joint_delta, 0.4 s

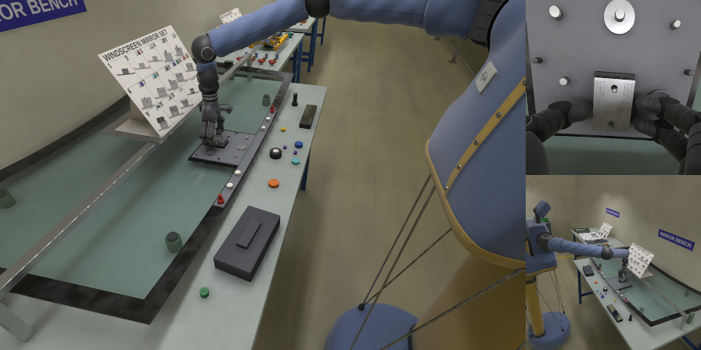R joints 88 44 -108 77 -71 3 36, 860 -415 59, -1 2 -100, 4 100 2, 53, tips 0 -38 162, 15 37 164, -15 37 164. Torso joints 826. Base. Camera 444 540 701, 17 -76 -63, -98 -22 0

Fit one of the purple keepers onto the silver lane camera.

R516503504517480490511500t500499500i500500500m500500500 B500500500
